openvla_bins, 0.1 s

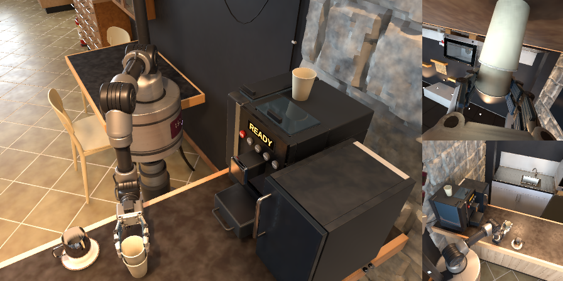R -237 319 1028, 23 61 -76, 97 -15 18, 65. Camera 1027, -1 -78 -63

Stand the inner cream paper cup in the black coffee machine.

128 126 127 128 128 128 138
